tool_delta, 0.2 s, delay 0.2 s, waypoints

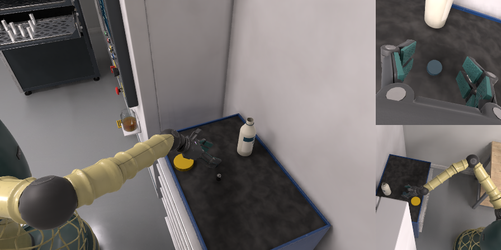R 86 859 735, 74 64 22, 28 0 -96, 86. Camera 1888, -1 68 73, 100 2 0

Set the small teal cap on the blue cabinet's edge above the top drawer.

R499501507500500500500
